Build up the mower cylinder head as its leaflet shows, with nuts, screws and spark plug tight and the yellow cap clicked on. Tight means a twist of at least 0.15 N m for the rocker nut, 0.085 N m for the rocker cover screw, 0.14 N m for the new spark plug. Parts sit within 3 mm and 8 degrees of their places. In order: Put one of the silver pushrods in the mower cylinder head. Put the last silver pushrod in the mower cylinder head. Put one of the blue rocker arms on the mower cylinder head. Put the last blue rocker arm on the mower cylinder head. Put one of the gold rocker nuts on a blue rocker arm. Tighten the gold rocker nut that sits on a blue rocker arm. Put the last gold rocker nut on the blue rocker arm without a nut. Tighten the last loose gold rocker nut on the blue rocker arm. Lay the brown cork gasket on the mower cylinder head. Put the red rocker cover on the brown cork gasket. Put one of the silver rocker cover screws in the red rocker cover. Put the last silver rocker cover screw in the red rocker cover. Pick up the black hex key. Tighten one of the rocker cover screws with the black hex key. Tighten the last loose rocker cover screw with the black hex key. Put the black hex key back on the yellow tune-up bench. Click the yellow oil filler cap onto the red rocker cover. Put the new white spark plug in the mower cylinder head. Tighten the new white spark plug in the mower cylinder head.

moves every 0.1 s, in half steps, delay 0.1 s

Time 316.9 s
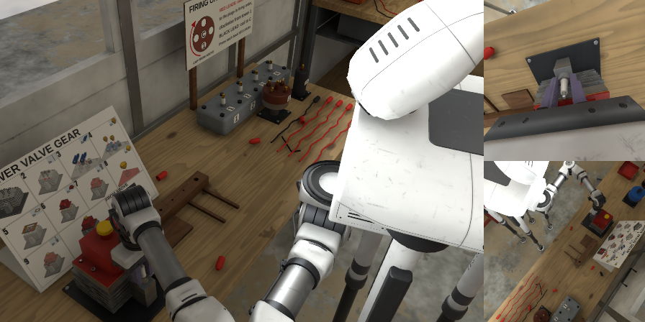C540 R456716398500600500438500421023e511669327

hold
R500500500500500500515
R500500500500500500508
hold
hold
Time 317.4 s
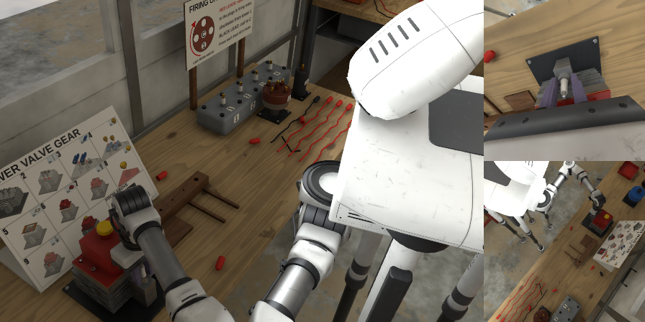C540 R456716398500600500438500421038e511669327

R500500500500474500500
R502500500500428500500
R502500500500396500500
R500500500500386500500
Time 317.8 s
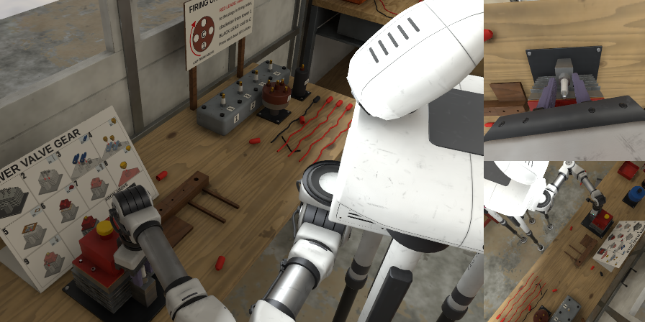C540 R456716398500600500480500402031e512667327

R500500500500384500500
R500500498500384500500
R500500500502384500500
R500500500502384500500
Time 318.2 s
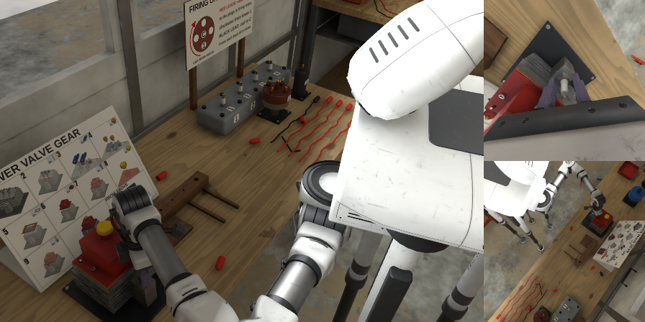C540 R456716397499600500562500421031e512663327

R500500500500386500500
R500500500500386500500
R500500500500384500500
R500500500500384500500
